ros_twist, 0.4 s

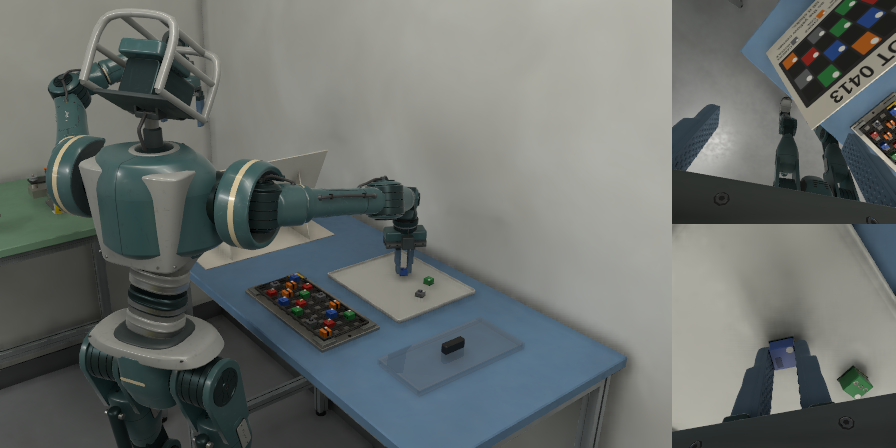R 582 -372 28, 0 0 -100, 51 -86 0, 20. L 480 250 407, 0 0 -100, 0 -100 0, 110. Base. Camera -1090 -883 910, 84 36 -40, 39 -92 0

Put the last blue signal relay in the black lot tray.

right_twist: {linear: {x: -0.083, y: 0.043, z: 0.067}, angular: {x: 0.00, y: 0.00, z: 0.20}}
right_gripper: {position: 0.016}
left_twist: {linear: {x: 0.000, y: 0.000, z: 0.000}, angular: {x: 0.00, y: 0.00, z: 0.00}}
left_gripper: {position: 0.110}
cmd_vel: {linear: {x: 0.000, y: 0.000}, angular: {z: 0.000}}
